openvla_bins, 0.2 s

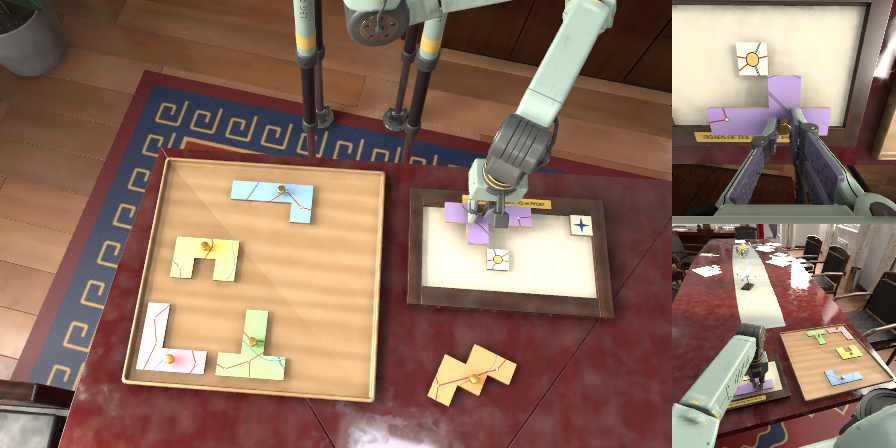R 264 -27 1059, 0 36 93, -100 -7 3, 14. Base. Camera 1050, 0 -36 -93

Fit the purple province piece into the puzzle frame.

128 128 129 128 128 128 17 128 128 128
